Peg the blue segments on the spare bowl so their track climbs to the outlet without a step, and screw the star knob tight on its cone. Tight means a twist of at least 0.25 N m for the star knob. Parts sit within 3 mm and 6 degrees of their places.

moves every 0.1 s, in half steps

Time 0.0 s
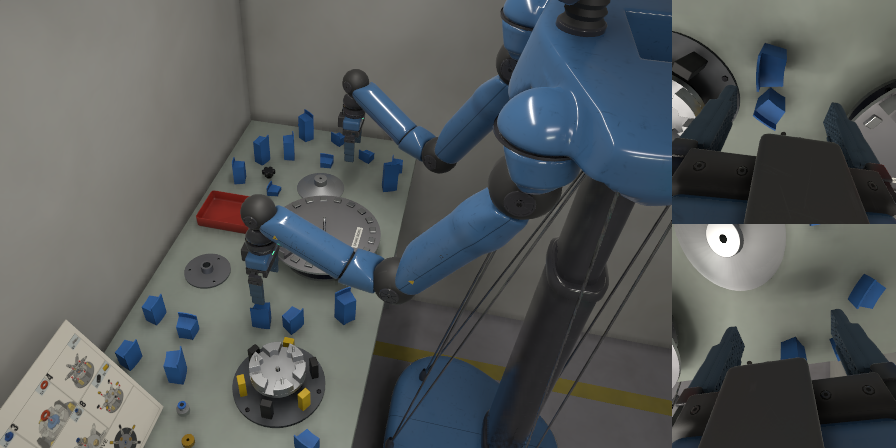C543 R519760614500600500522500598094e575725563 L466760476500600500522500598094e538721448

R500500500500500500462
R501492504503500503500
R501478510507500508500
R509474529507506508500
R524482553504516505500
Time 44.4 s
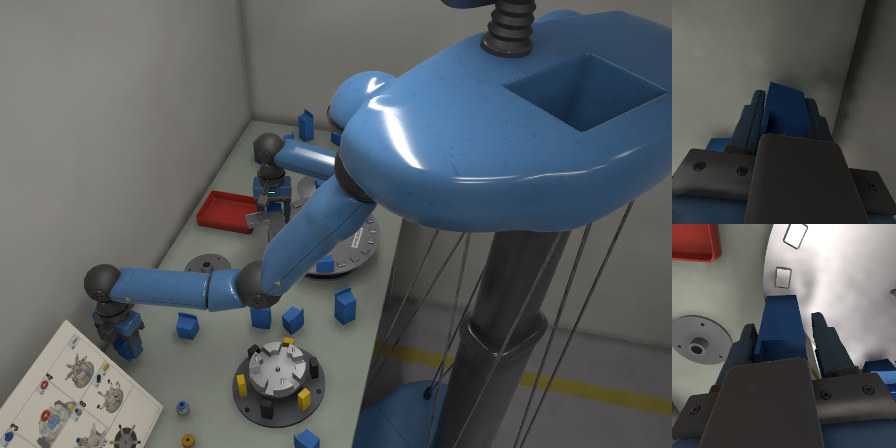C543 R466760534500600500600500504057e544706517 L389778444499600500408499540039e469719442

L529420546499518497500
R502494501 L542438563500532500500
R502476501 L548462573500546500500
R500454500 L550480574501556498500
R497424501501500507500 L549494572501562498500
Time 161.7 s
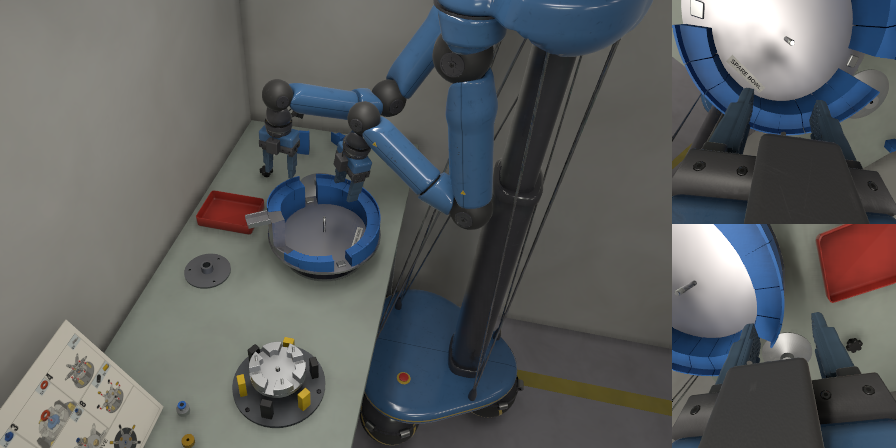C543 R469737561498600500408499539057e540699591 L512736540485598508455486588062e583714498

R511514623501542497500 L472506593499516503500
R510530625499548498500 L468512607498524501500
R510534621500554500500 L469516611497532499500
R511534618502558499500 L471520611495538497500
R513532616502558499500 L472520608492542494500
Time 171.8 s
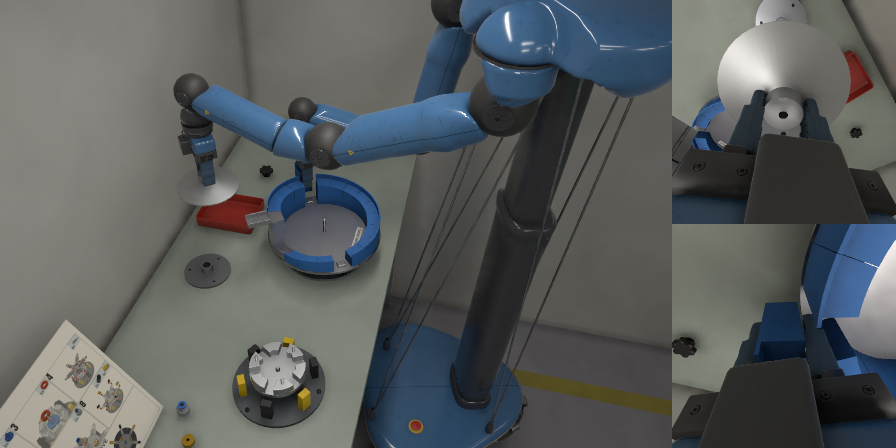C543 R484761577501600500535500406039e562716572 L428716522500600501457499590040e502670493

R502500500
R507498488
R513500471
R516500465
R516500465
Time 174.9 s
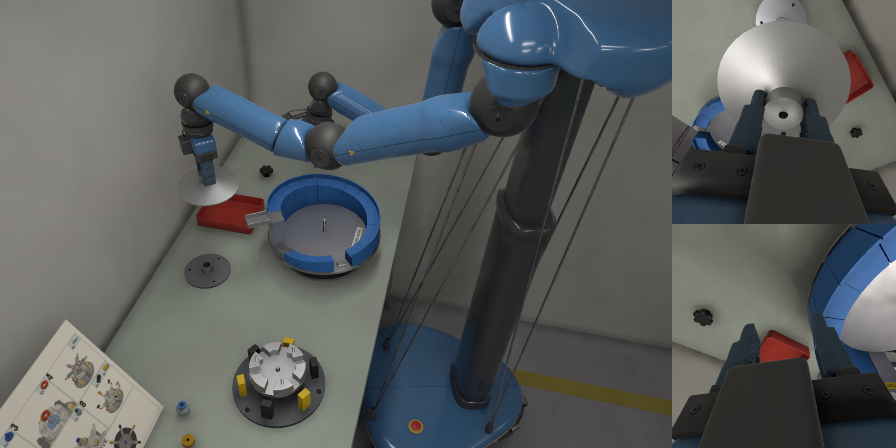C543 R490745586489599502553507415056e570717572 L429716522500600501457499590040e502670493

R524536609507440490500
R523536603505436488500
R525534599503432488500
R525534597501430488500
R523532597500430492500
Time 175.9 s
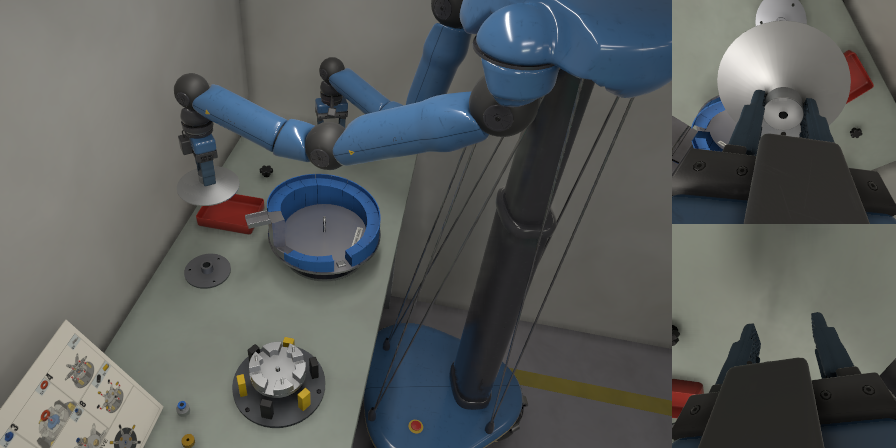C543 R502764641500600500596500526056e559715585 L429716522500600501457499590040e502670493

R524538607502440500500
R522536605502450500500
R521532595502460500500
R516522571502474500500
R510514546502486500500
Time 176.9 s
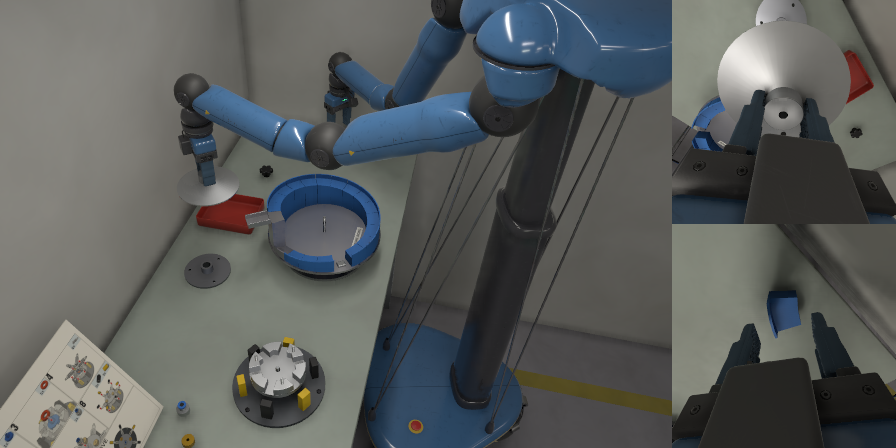C543 R508774669500600500575500566056e552709603 L429716522500600501457499590040e502670493

R502528500
R504548500
R502548498
R502538500
R502520500
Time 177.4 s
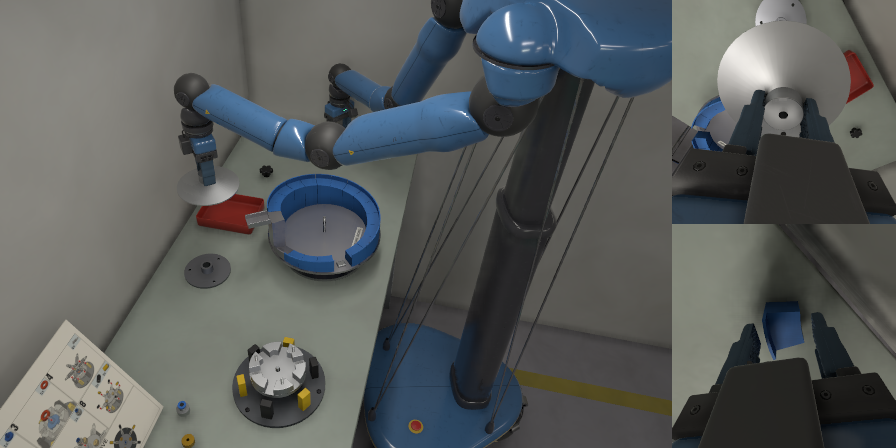C543 R508785669500600500575500566056e551708604 L428716522500600500457499590040e502670493

hold
hold
R502498498500500500460
R500498500500500500460
R500500500500500500460
hold
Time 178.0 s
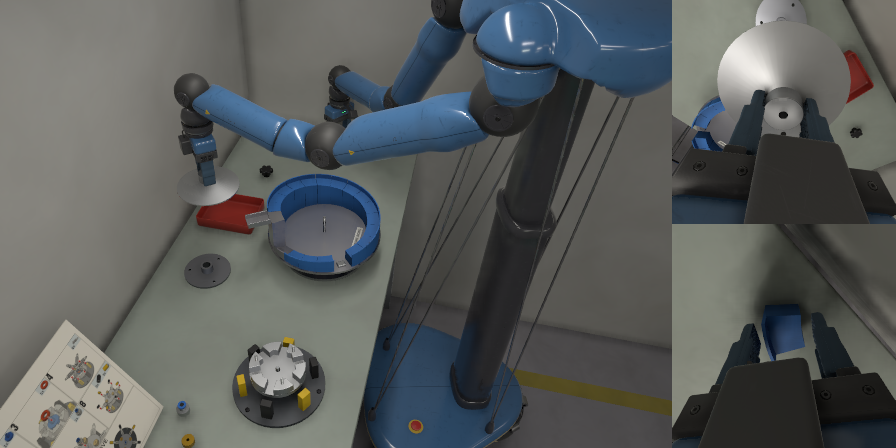C543 R508785669500600500575500566050e551708604 L429716522500600500457499590040e502670493

hold
R502498500500500500460
R502498500500500500490
R502498500500500500490
R502498500500500500490
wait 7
R502498500
hold
hold
R502474498 L507494488500498502500
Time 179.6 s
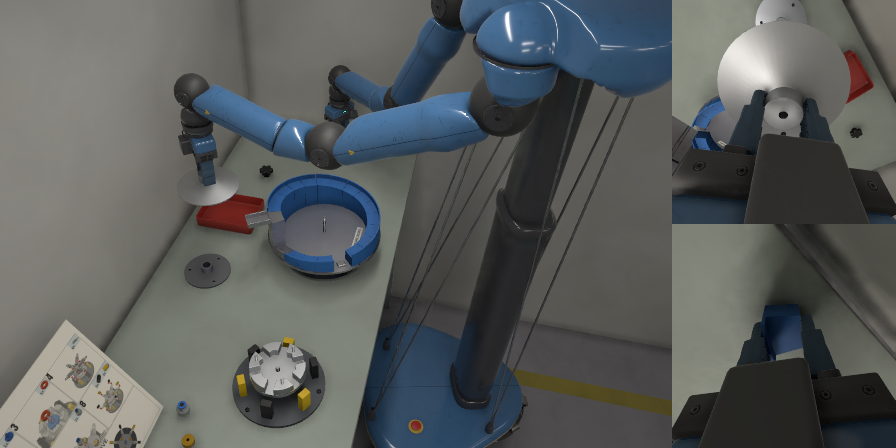C543 R508785669500600500575500566036e551708604 L429716522500600500457499590040e502670493

R502446494 L517494473500496504500
R503416482 L527496448501494510500
R504396464500498500500 L536496428503490516500
R505396436500494502500 L544496416503486520500
R505410412500490502500 L543496414503484524500
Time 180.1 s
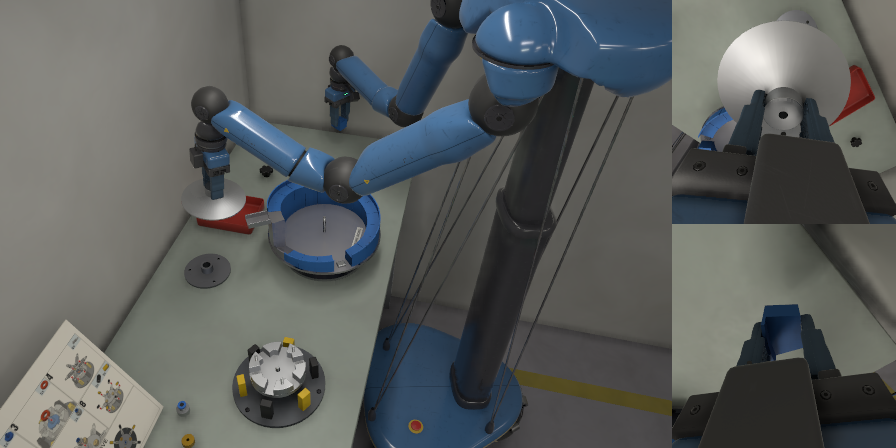C543 R508763661499600501574500567036e555712596 L436715508488599502450492586040e513688484

R504434394502484502500 L544496414503480524500
R504458384504480502500 L544496414503478520500
R503472376504478504500 L542496414503480518500
R503478374502476506500 L542496414503480518500
R505478374502474506500 L544496414503480514500
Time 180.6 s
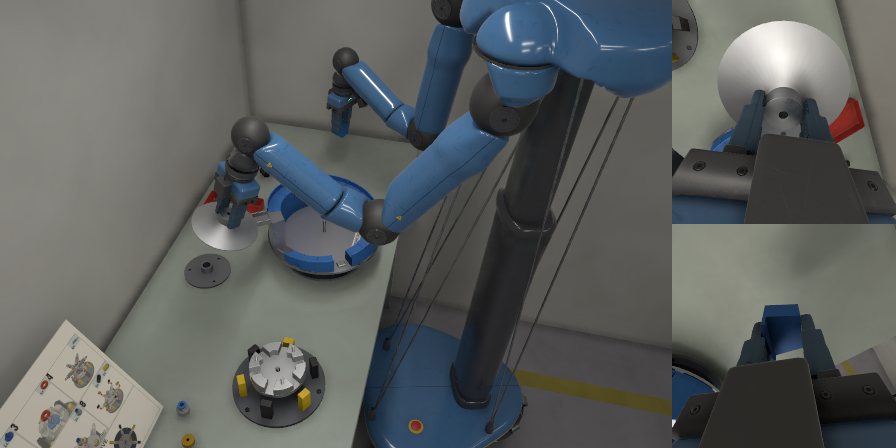C543 R509750629495600505561499580036e568717575 L447715483468595501438478575040e531704472

R505478374502472504500 L546496415505484510500
R505480374500470504500 L542494426505488510500
R503480374498468506500 L535494438502490508500
R503480374498466508500 L522496459500494506500
R503480374498466508500 L513496475
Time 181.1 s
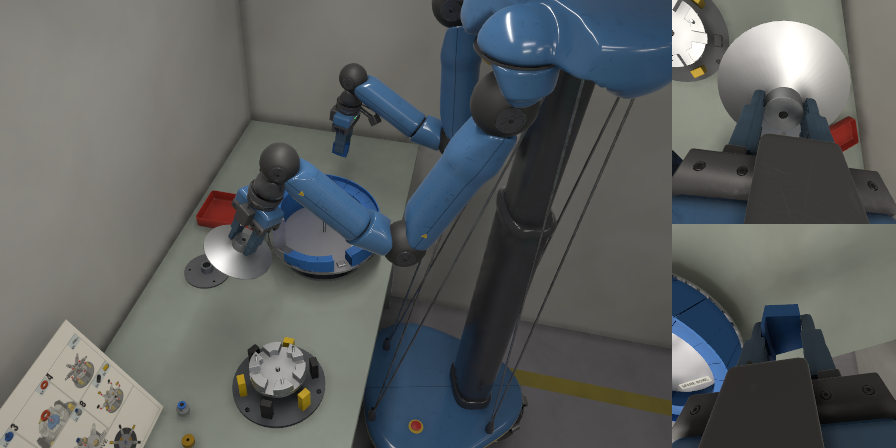C543 R510744594489599505535499593035e587715566 L457715465461592500432471567040e543710464

R501480374496466508500
R501478374494466508500 L502496500
R501478372492466508500
R503478370490466509500
R505478370490468509500
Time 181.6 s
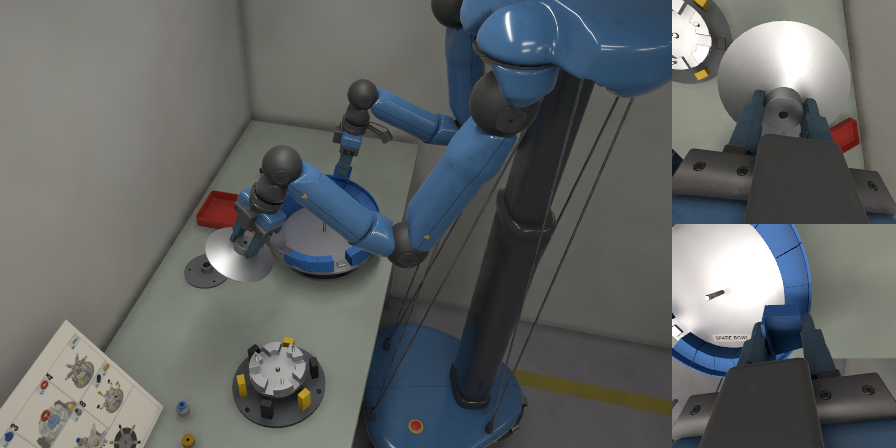C543 R511738560481598497505504600035e594714576 L458715464461592500432471567040e544711464

R503478370490470509500
R503478368490470505500
R505478368490470501500
R505480368492474500500
R507484369494476498500
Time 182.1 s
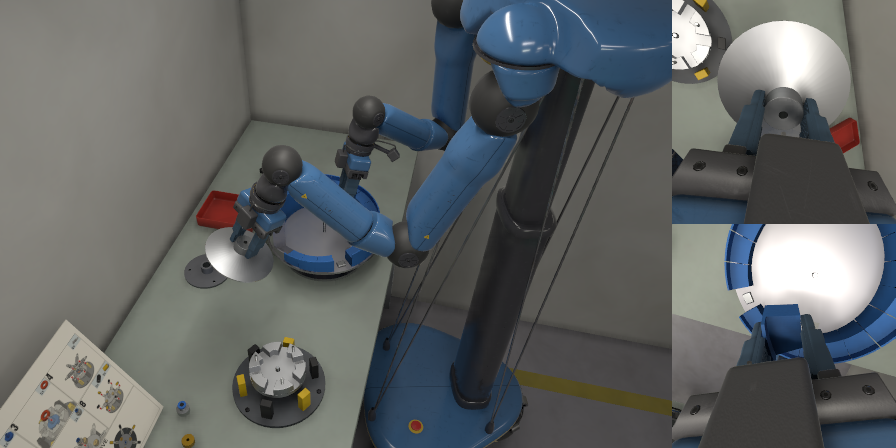C543 R512733524479597485478510597036e578716576 L458715464461592500432471567040e544711464

R507500373498478494500
R510524381505482488500
R511560403515488481500
R508590433523494479500
R506604462521496481500 L502496500
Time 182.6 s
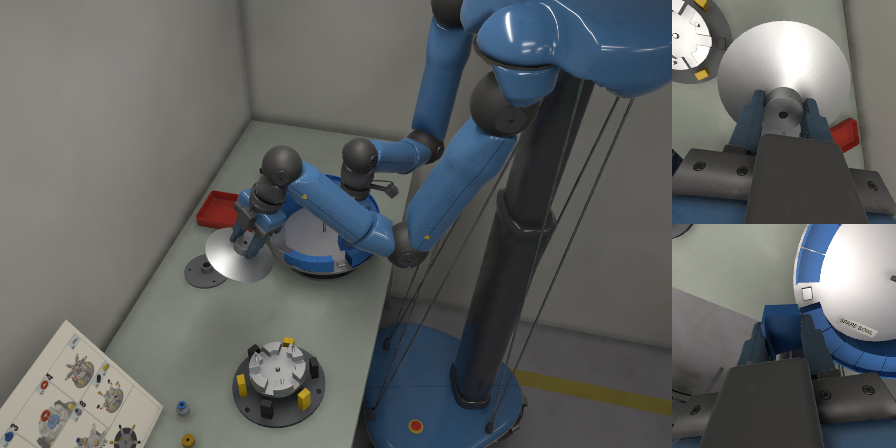C543 R514744496494600493466504594036e563715560 L458715463461592500432471567040e544711464

R505604484513498487500
R504580496506500494500 L502496502500500502500
R504550500
R502524502
hold
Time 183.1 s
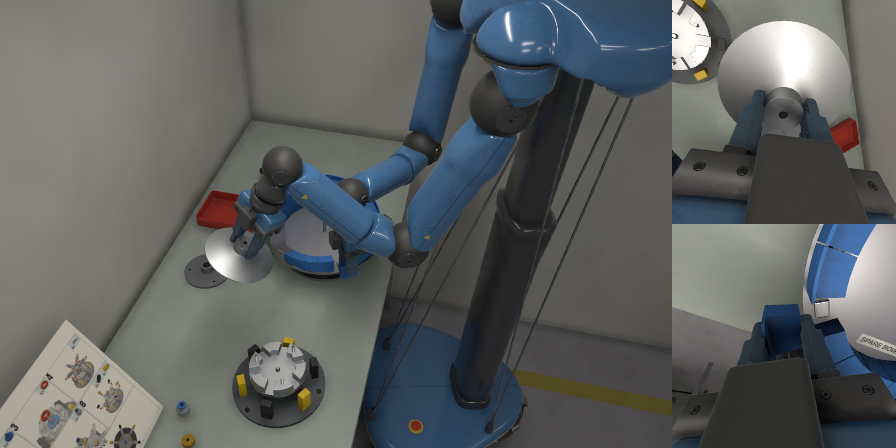C543 R515762494500600500465501594036e562715558 L458715463460592500432470567040e544711464

hold
hold
hold
R497500516
R492502532
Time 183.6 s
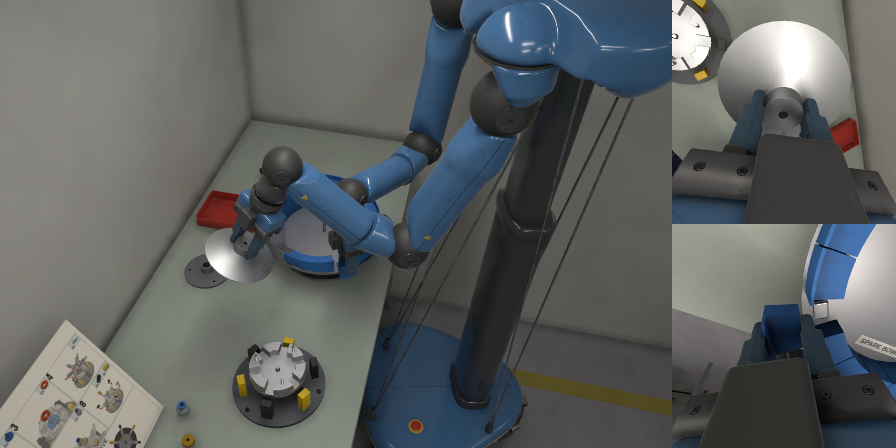C543 R514763495500600500465500594036e562715559 L458715463460592500432470567040e544711464

R488502537 L502494502
R488500537
R492502530502500502500
R493504520
R497506512
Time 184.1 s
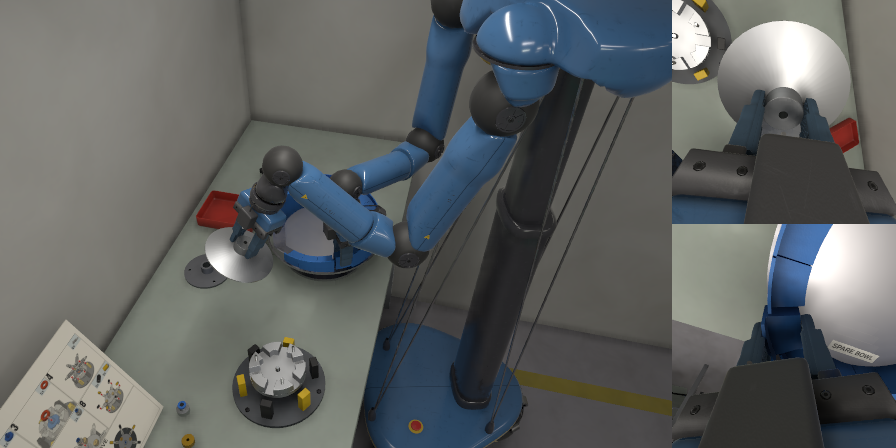C543 R511763504500600500465500594036e564716563 L458715464460592500432471567040e544711464

R498508506
R500510502
R500512502
R502512502
R502510500
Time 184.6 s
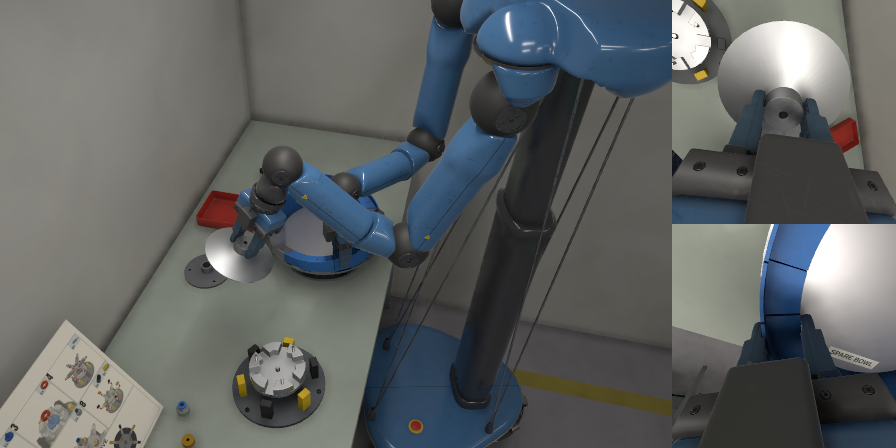C543 R511767505500600500465500594036e565716564 L458715463460592500432470567040e544711464

R502506500
hold
hold
R502502500500500500521
R502500500
hold
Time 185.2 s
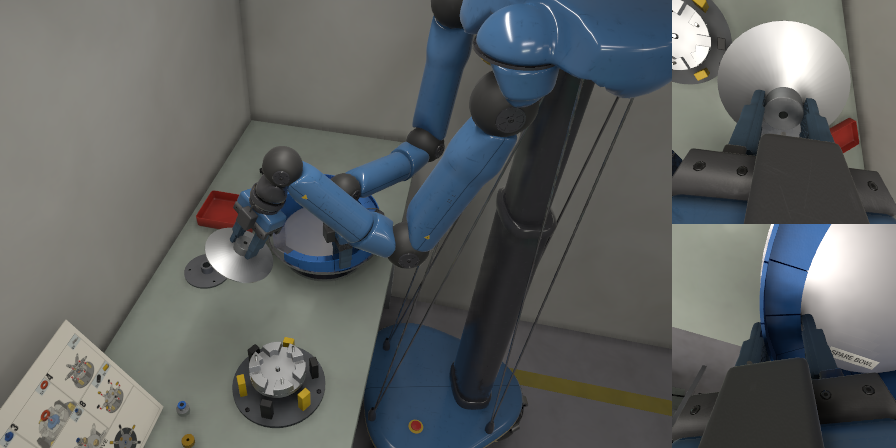C543 R511767505500600501465499594045e564716563 L458715463460592500432471567040e544711464

hold
R502498500
R502494500
R500474502
R496450506498500502500
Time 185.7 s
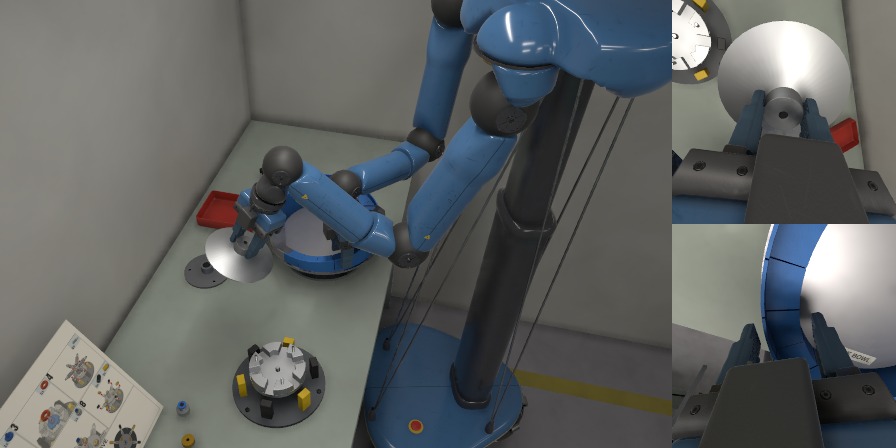C543 R511763505499600500465500594057e565716563 L458715463460592500432470567040e544711464

R489420517494500504500
R482400535492496508500
R465408562491486515500
R452432585493474518506
R445462601501464514500
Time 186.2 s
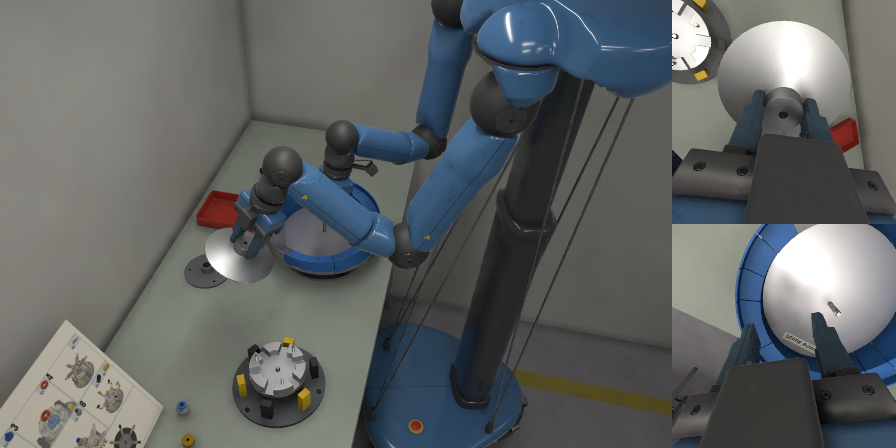C543 R501741520488599492452502588057e567716567 L458715463460592500432470567040e544711464

R444486609509458510500
R442498611512452507500
R442502611514448507500 L502496502
R444504609514444505500 L511500515500502500500
R446504609514442503500 L522506535498506498500
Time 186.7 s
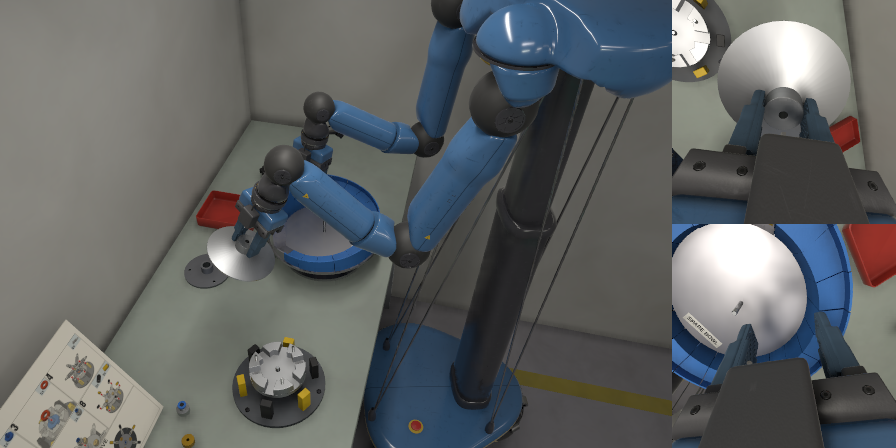C543 R485741550486599495417491555063e565716570 L459716466461592500433471568040e545711464

R448504609516440501500 L535512564496512498500
R448504609516438501500 L547516588494518498500
R446504609514438499500 L551520599494526498500
R446502609514440497500 L553520599494532498500
R446502609512442497500 L553522599494536496500
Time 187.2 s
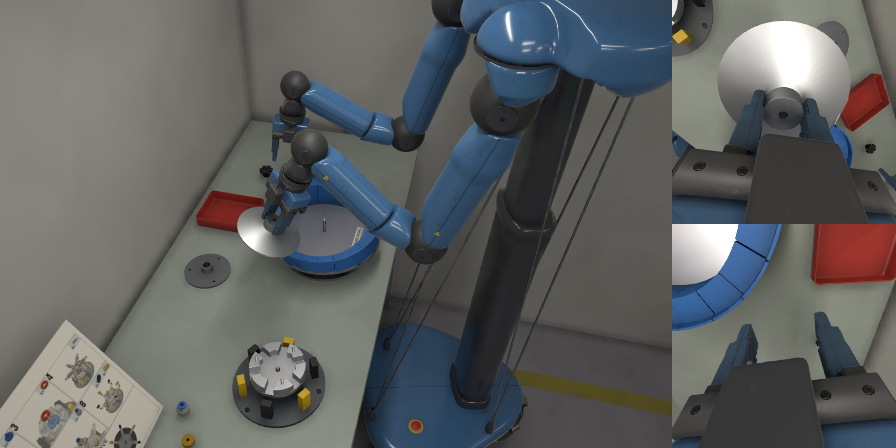C543 R471742580488599500401488499063e553715573 L472722490463593503449477583040e555714470

R446504609512444495500 L553522597496538494500
R446506611510446493500 L553522597497538490500
R446510611506450492500 L555522599497538488500
R448526607501456490500 L555524601497536486500
R451550601501464488500 L555528599497534484500
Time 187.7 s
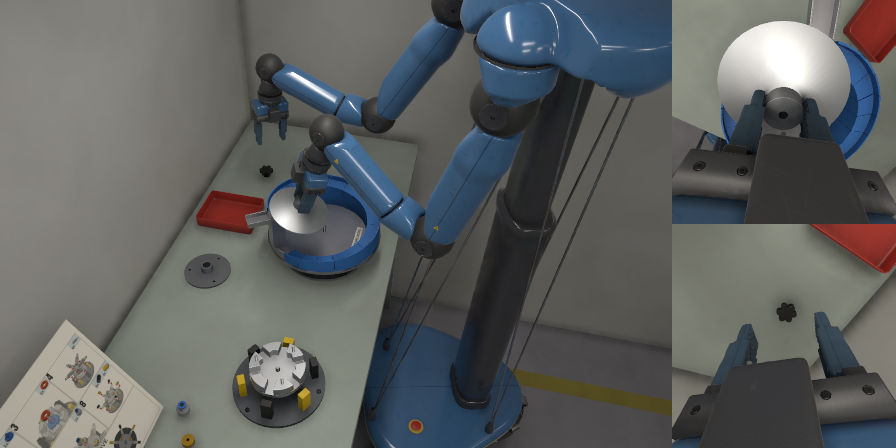C543 R456747609497600500411497454063e534707583 L487729518476597511479484597040e559714474

R462578582502474492500 L555538593497528482500
R473600558500484496500 L552548583495522478500
R484610533 L543560564489514477500
R493604516 L530566540485506477500
R498580506 L517552521487500483500
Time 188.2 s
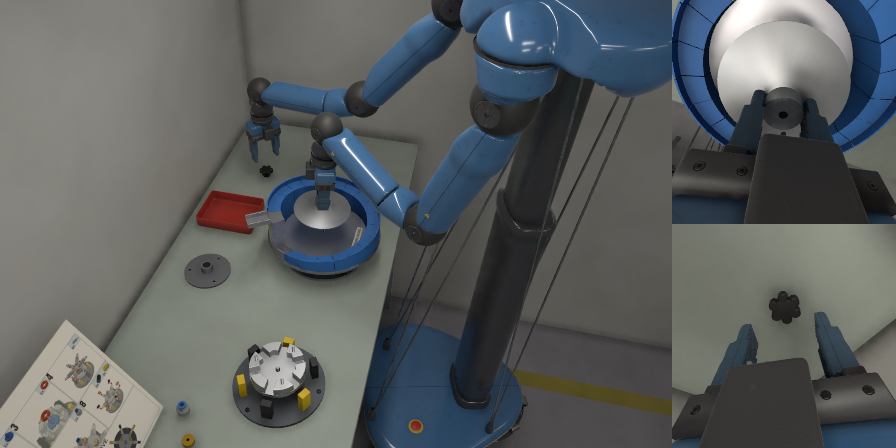C543 R450773621501600499416500446063e523700591 L498746535498600503491497600040e556713482

R500552500 L508532506493500490500
R502524498 L502512500498500496500
L502500498
hold
hold
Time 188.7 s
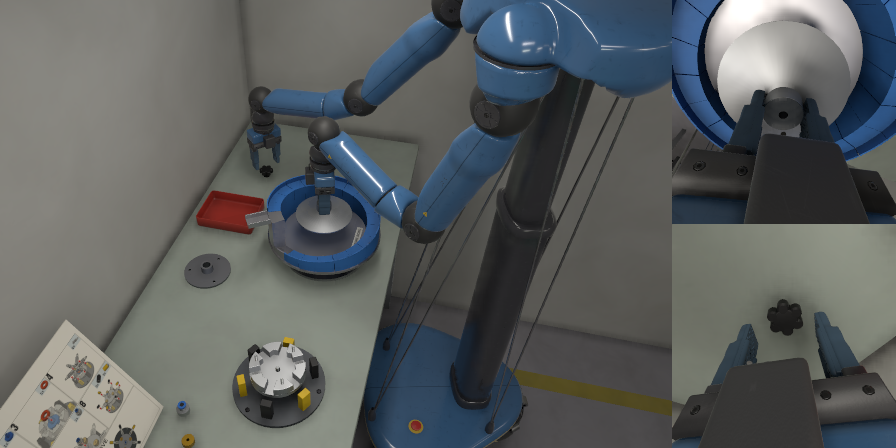C543 R450778620500600500416500446063e522699592 L499749536500600501491499600040e555712483

hold
hold
R498500500
hold
R500498500
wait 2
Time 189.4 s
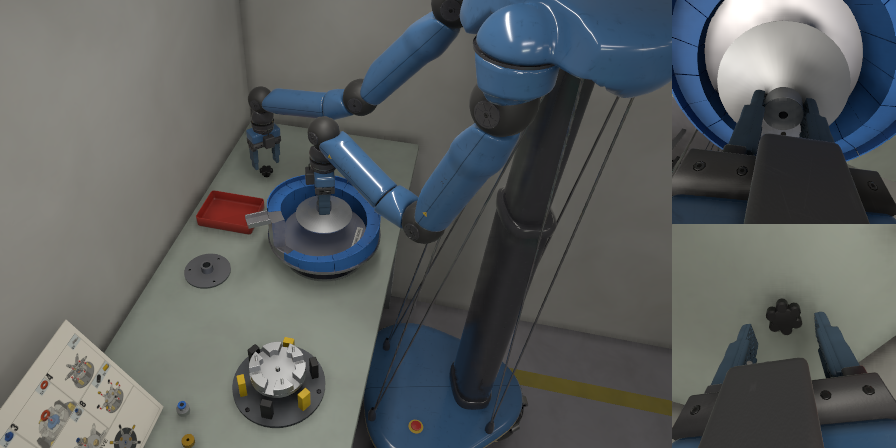C543 R450778620500600500416500446063e522699592 L499749536500600501491499600040e555712483

R500522500 L502500500
R500544500 L502504500
R500542500 L502504500
R500530500500500500460 L500504500
R500516500500500500460 L500506500
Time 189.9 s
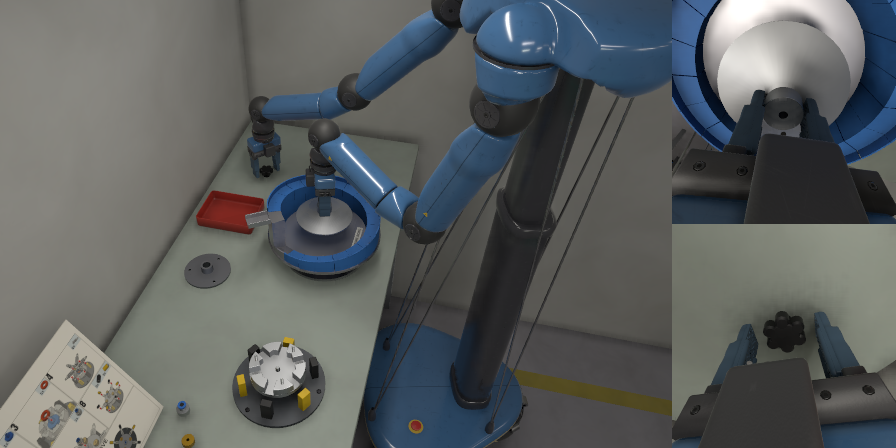C543 R450787621500600500416500446063e518695593 L499751536500600501491499600040e556712483

R500504500500500500460 L502506500
R502498498500500500460 L502508500
R502498498500500500460 L502508500
R500498500500500500490 L500502500
R500498500500500500490 L500498500
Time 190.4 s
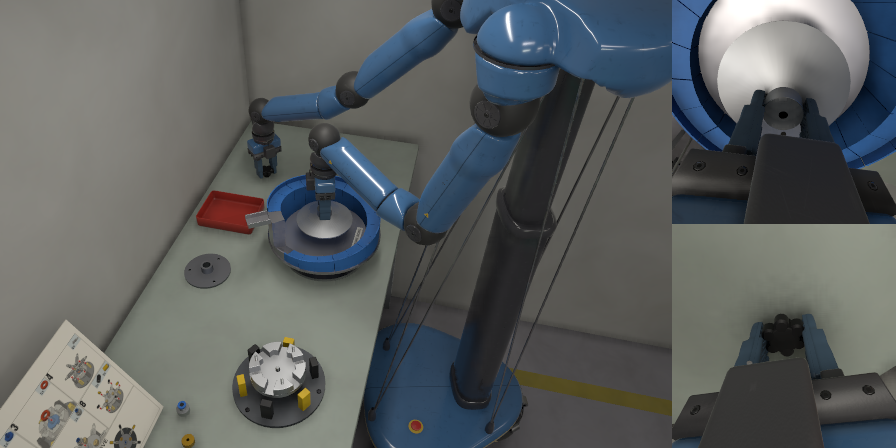C543 R450788620500600499416500446039e517695594 L499754536500600501491499600040e556712483

R500498500500500500490
hold
hold
R502498500
hold
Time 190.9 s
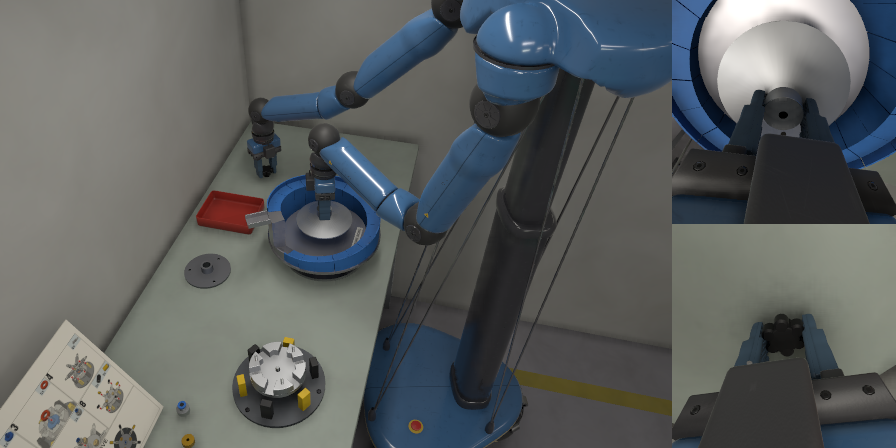C543 R450788620501600499416500446039e517695594 L499754536500600501491499600040e556712483

hold
hold
L502510500
L502526500
L502534500
L500534500
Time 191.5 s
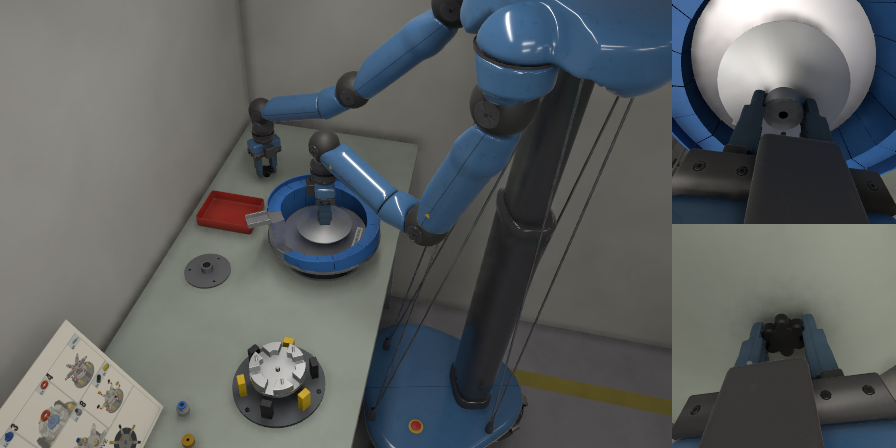C543 R450788620501600499416500446039e517695594 L499759536500600501491499600040e557713482

L500528500
L502522500
L502514500
L502506500
hold
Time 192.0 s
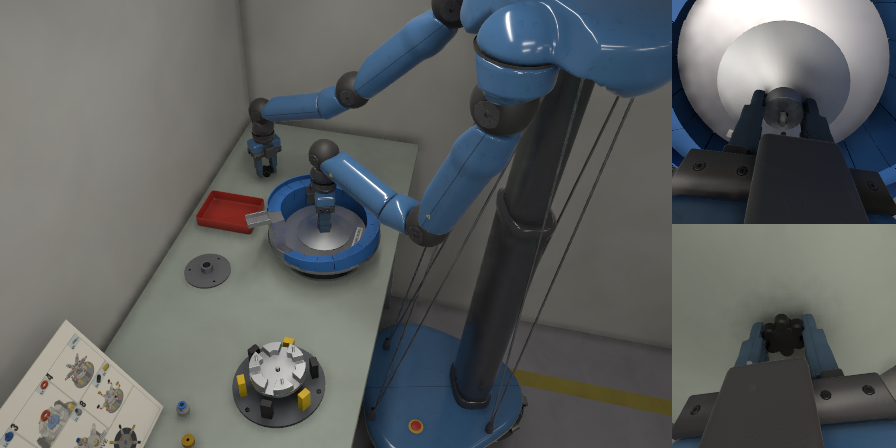C543 R450788620500600499416500446039e517695594 L499765536500600500491500600040e557713482

hold
R500478500 L500502500500500500522
R502452498 L502500500
R507428488
R513410479500500500500
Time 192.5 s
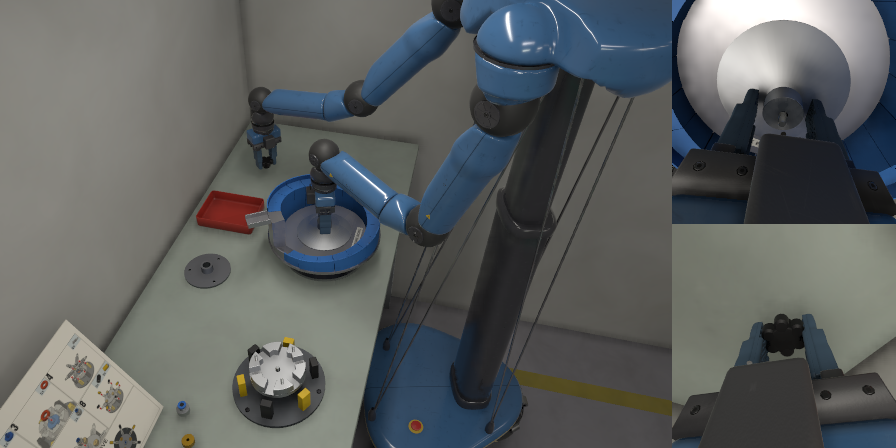C543 R451775619500600500416500446039e523700591 L499765536501600500491500600060e557713482

R522402465500494500500 L500498500
R531402446500484498500
R542414428500474500500 L500488498
R549430413500466502500 L502476496
R553444405502460506500 L505458488
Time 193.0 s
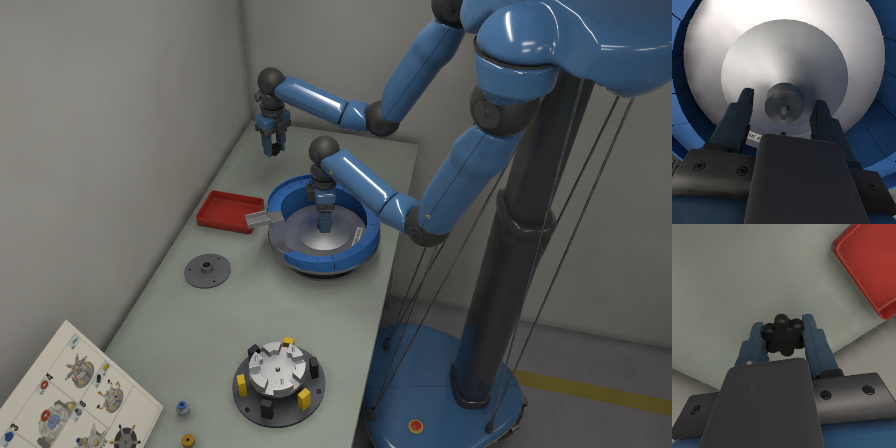C543 R461752601497600501430499429039e537709582 L499761535500600500491500600062e557713482

R553454403503456512500 L511442475
R553460403503452516500 L518444455502496502500
R553462401505448516500 L523458435502488504500
R553460401505448516500 L530476420502480502500
R553460401503450516500 L533492412500474500500
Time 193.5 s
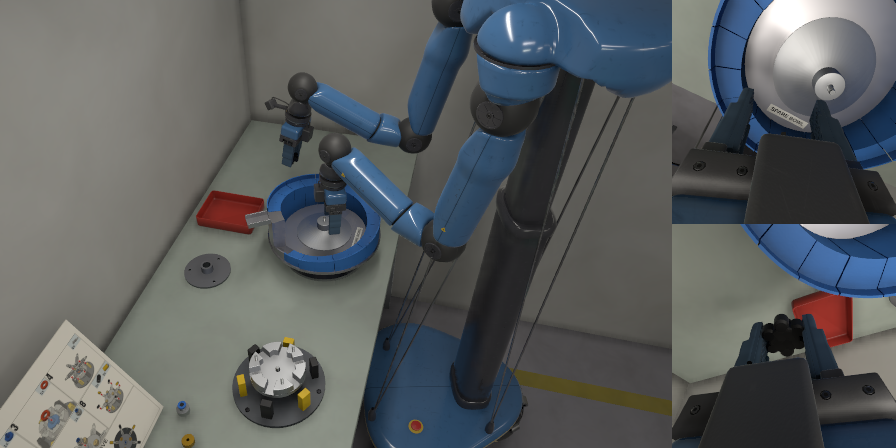C543 R475741574481598501470495405039e557715572 L505750519498600502480497598062e565716473

R553460401503450514500 L533504408500470500500
R553462399503452510500 L531510410498468500500
R557468397500456506500 L531514410498466498500
R559476397498462500500 L533514410498466496500
R555502405498470494500 L533516410498470496500
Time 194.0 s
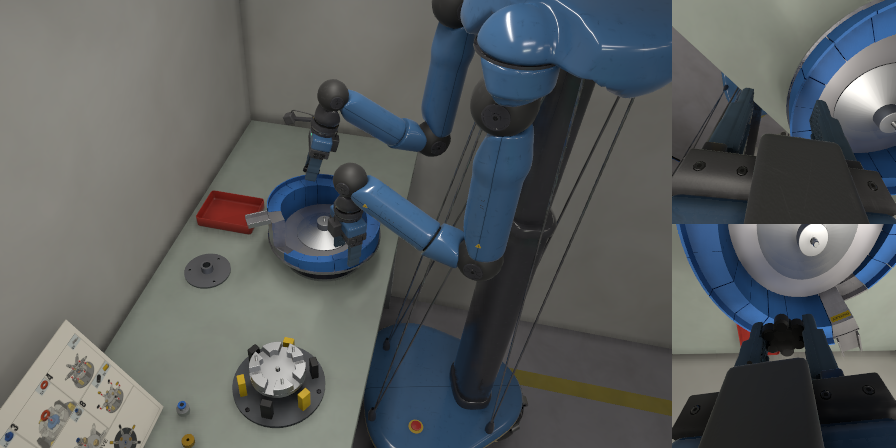C543 R490732547476597494509496401039e570717571 L514753494499600501451498587062e582716461

R550536419501478486500 L533518410498476498500
R539566442505486476500 L528522420498482500500
R528586466510494469500 L522526433498490500500
R517578485511500473500 L516526455
R508554496507500484500 L509522478
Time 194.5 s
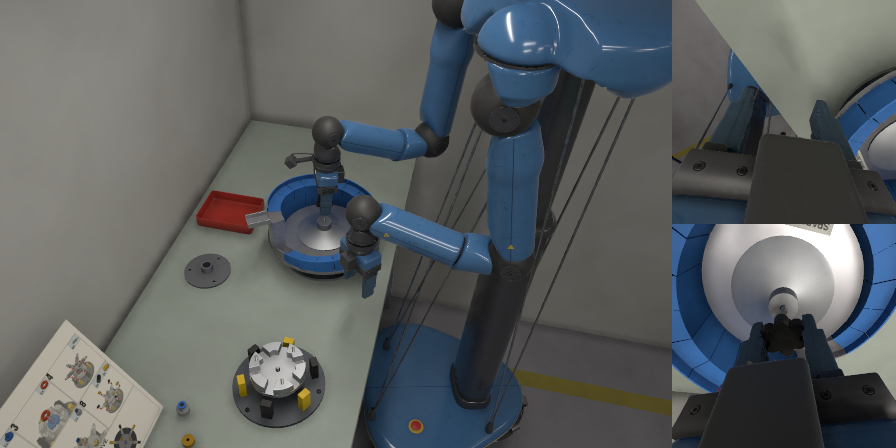C543 R499751536498600499517500401039e568717570 L521759476500600501441499581062e597714459

R504528500504500492500 L503514490
hold
hold
hold
hold
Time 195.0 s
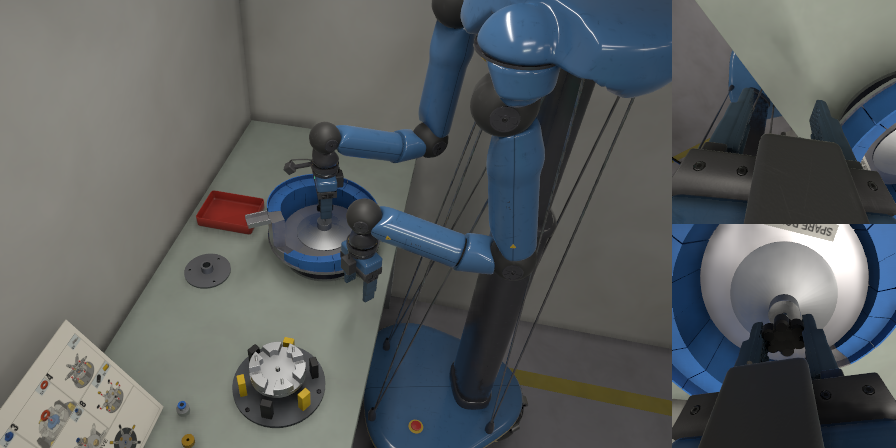C543 R499753536500600500517500401039e568717570 L521761476500600501441499581062e598714459

R498502500
R496506500
R496508500
R500508500
R502508500
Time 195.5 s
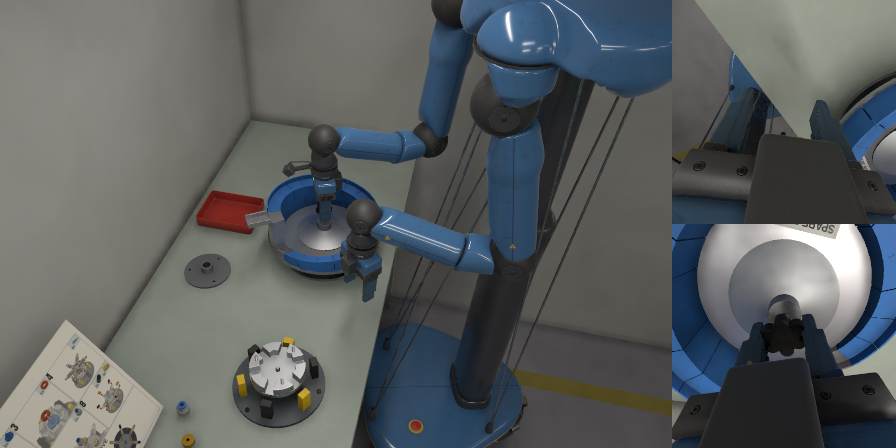C543 R499755536500600500517500401039e568717570 L521761476500600501441499581062e598714459

R500510498
R500512500
R500510500
R500510500
R500508500
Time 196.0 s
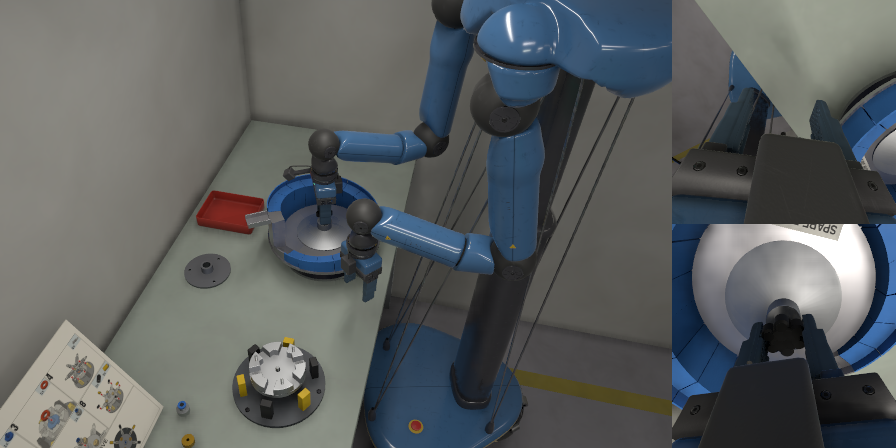C543 R499758536500600500517500401039e568717570 L521761476500600501441499581062e598714459

hold
hold
R500502500500532500500
R500502500500568500500
R500502502500590500500
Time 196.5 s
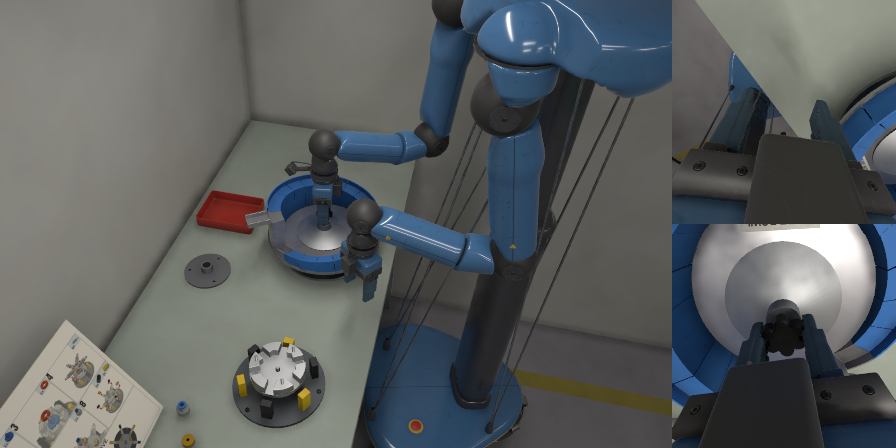C543 R499758536500600500483500401039e569717570 L521761476500600501441499581062e598714459

R500502502500600500500
R500502500500604500500
R500502500500606500500
R500502500500606500500
R500502500500604500500
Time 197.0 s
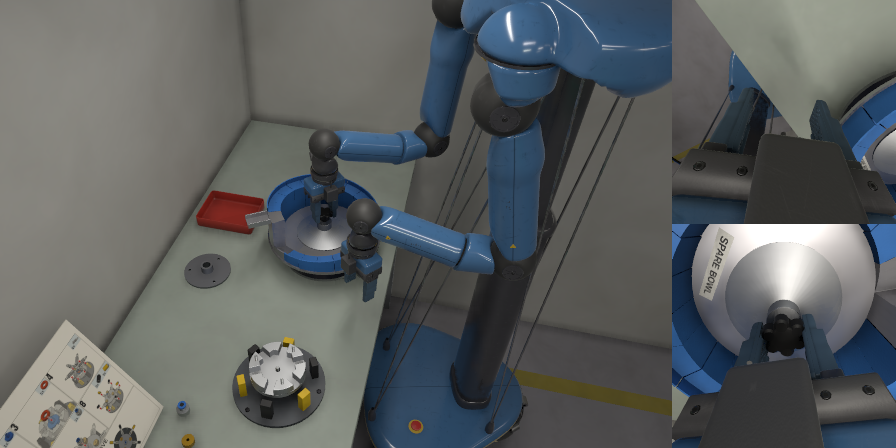C543 R499758536500600500409500459039e569717570 L521760476500600501441499581062e598714459

R500502500500604500500
R500502500500606500500
R500502500500606500500
R500502498500606500500
R500502498500604500500
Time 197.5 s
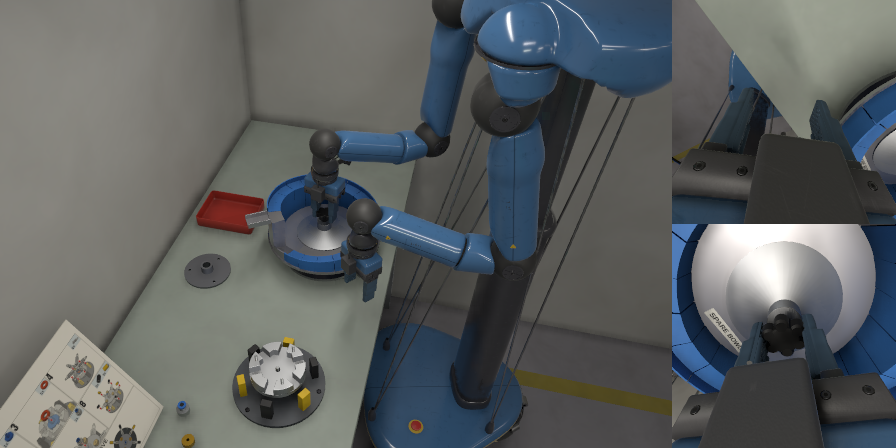C543 R499758536500600500416500554039e569717570 L521760476500600501441499581062e598714459

R500502498500604500500
R500502498500606500500
R500502498500606500500
R500502498500606500500
R498502498500606500500
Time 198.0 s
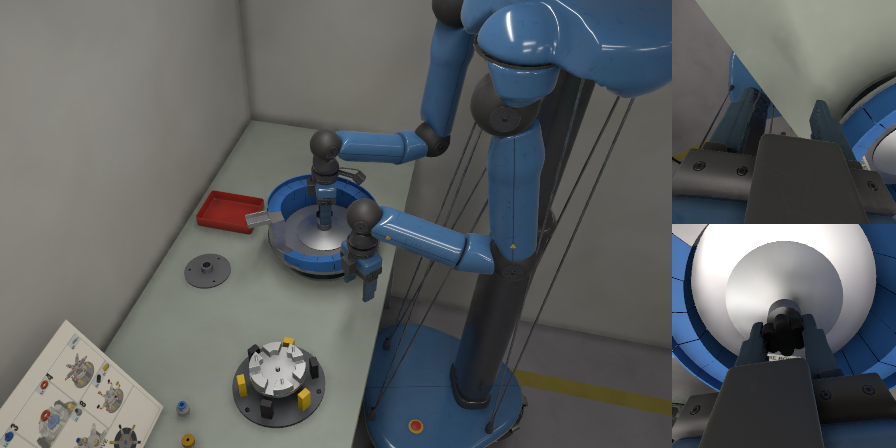C543 R499758536500600500500500600039e569717570 L521760476500600501441499581062e598714459

R498502498500604500500
R498502498500604500500
R498502498500606500500 L498500500
R498502500500606500500
R498502500500604500500
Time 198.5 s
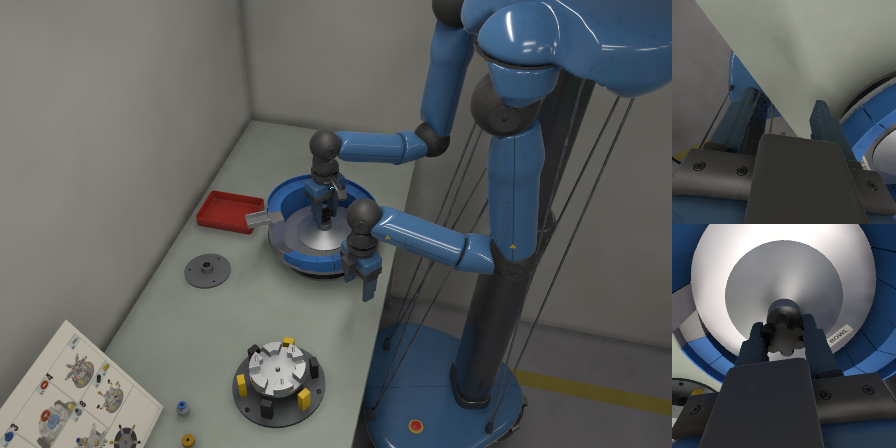C543 R499758536500600500584500555039e569717570 L521760476500600501441499581062e598714459

R498502500500606500500
R498502500500606500500
R498502500500606500500
R498502500500606500500
R498502500500604500500
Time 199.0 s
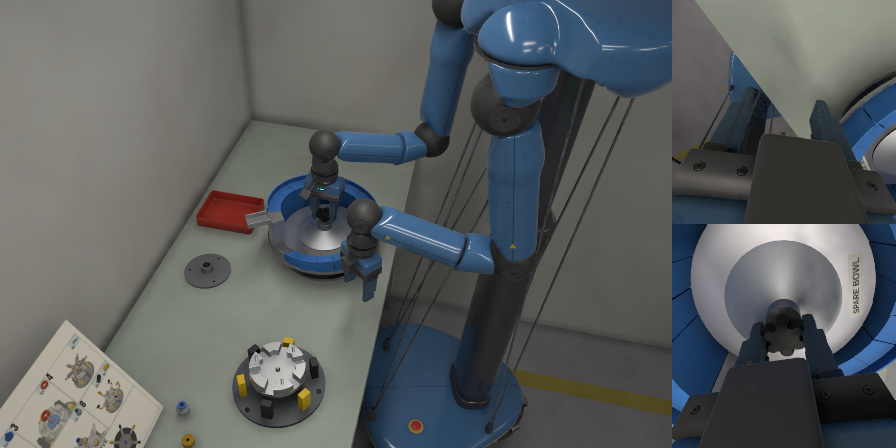C543 R499758536500600500591500460039e569717570 L521760476500600501441499581062e598714459

R498502500500594500500
R498502500500578500500
R498502500500548500500
R500502500500518500500
hold
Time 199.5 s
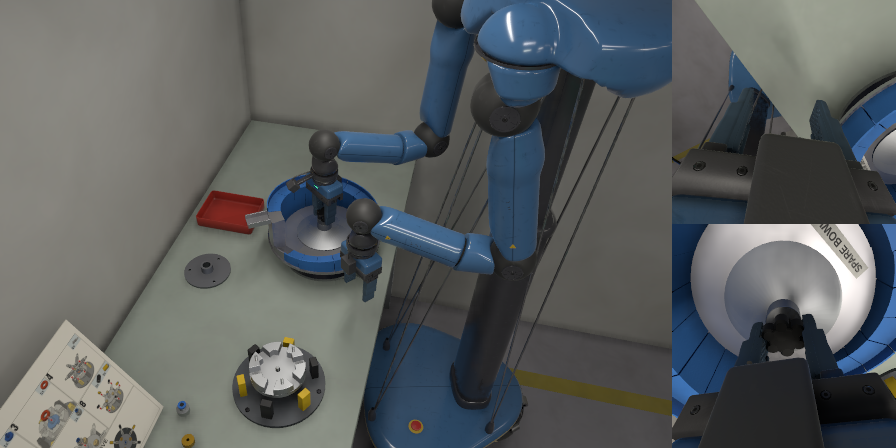C543 R499758536500600500563500422039e569717570 L521760476500600501441499581062e598714459

hold
R500502500500500500514
R500502500500500500513
hold
hold
hold
